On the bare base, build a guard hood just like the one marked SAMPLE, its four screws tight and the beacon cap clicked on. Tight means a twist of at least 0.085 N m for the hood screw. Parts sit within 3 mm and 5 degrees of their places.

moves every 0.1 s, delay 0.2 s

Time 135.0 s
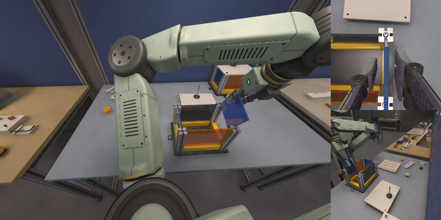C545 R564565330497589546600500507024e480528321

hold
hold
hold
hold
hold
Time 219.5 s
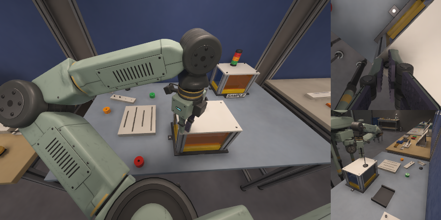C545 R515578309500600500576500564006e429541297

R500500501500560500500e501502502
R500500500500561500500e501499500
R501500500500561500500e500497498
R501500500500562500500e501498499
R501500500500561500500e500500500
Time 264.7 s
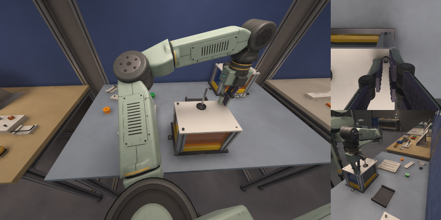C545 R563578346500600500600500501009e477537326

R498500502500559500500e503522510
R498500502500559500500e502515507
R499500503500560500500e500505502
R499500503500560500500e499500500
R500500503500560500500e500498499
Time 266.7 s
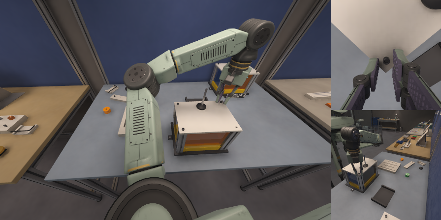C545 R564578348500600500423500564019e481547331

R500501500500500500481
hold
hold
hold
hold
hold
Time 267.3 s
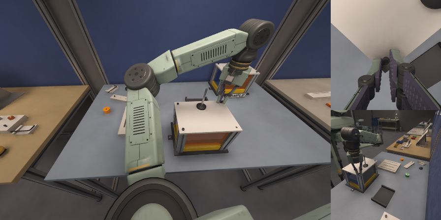C545 R564578348500600500423500564010e481548331

R501500500500509500500
R501500499500526500500
R501500498500538500500e500499500
R501500497500542500500e499494498
R501500497500533500514
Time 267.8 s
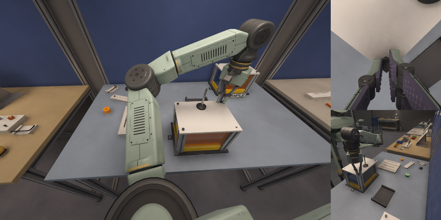C545 R564578348500600500435500576009e481549332

R501500499500517500510
hold
R500501500
hold
hold
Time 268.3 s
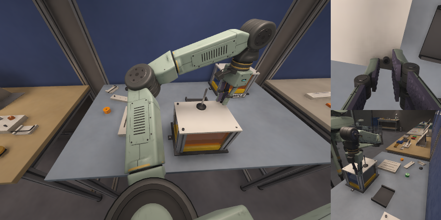C545 R565578348500600500476500597019e481548332

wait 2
R500484501
R499470502
R500476501
R500491500
hold
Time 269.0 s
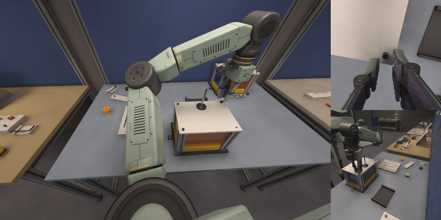C545 R565574348500600500475500597019e483545330

hold
B500501501
B505506509
B514515524
B523525540
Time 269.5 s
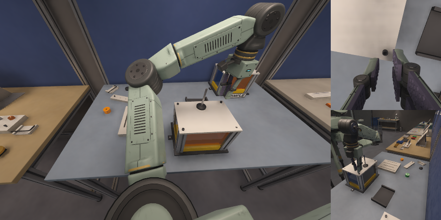C545 R565570348500600500475500597019e483544330

B529531550
B531534554
B528531550
B523525540
B513514523
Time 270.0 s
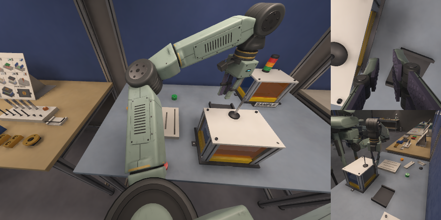C545 R565570348500600500475500597019e483544330

hold
hold
hold
hold
hold
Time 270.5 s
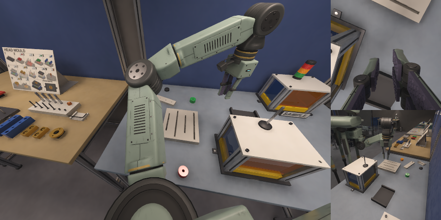C545 R565570348501600500476500597019e483544330

hold
hold
R486506511500489500503
R471512522500478500500
R458517531500470500500
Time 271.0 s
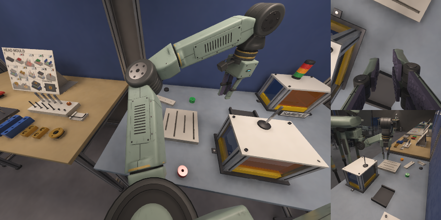C545 R565570348500600500475500597019e483544330

R452518534500466500500
R451518535500464500500
R452519535500464500500
R453520534500464500500
R453520535500464500500
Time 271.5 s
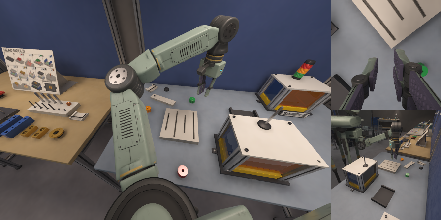C545 R543578364500600500429500570022e466548327

R451520536500464500500
R450520537500464500500
R450521537501465500500
R451521536501465501500
R451521536500464501500
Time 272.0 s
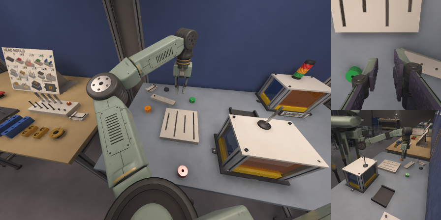C545 R520588380501600500401501517022e453552323

R452520535500464500500
R451521536501464500500
R454521534501466501500
R465523526501474501500
R480522517501484501500
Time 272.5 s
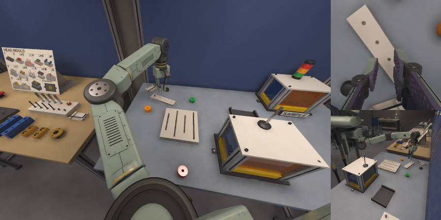C545 R491600401501600499415500447022e450557323

R491514509501492501500
hold
hold
R501500500
hold
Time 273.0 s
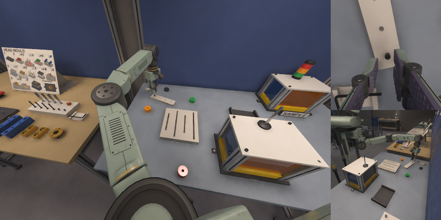C545 R480609410500600500433500425022e452561325

hold
hold
R501501501
hold
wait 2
R500512499
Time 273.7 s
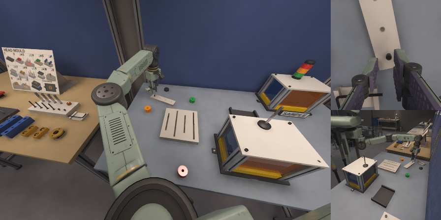C545 R481609410500600500433500426022e452561325

R499522498
R499519498
R499508499
hold
hold
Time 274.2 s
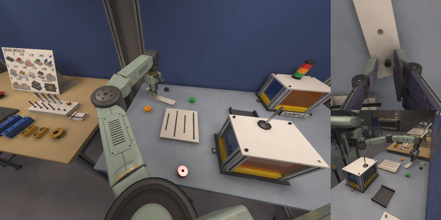C545 R480615409500600500433500426022e450564324

R501500500500500499485
hold
R500500500
hold
hold
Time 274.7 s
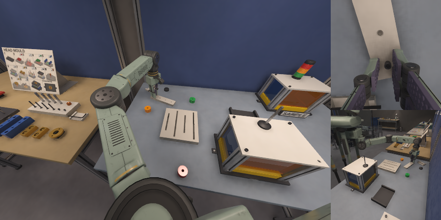C545 R480616409500600500433500426015e450565324

hold
R500499500
R500493499
R500486499
R499482500
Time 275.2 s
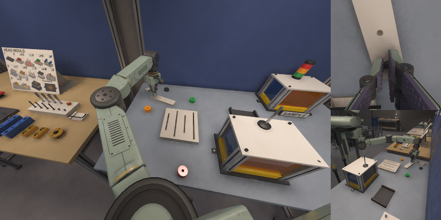C545 R480616409501600500433500426007e450564324

R499483500
R500490500
hold
R500500500
hold
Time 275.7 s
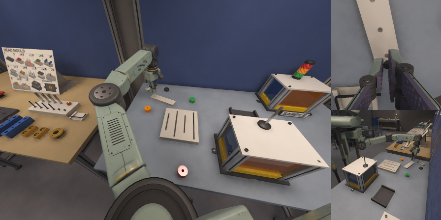C545 R480609409501600500433501426007e451561324

hold
hold
R509494486500492500500
R520487471500484500500
R527481461500478500500
R531479457500475500500
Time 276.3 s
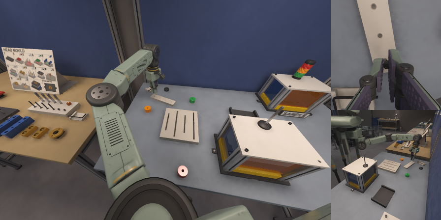C545 R483607405501600500439500421007e449560323

R533479455499473500500
R534478454499472500500
R533479453499472499500
R532479453499472499500
R531480454499473499500
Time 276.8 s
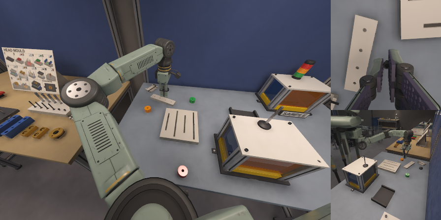C545 R500596382500600501482501402007e441551315

R531479454499473499500
R532478453499472500500e504483494
R533477453499472500500e507488499
R534478453499473499500e509494504
R535479452499472499500e513490504
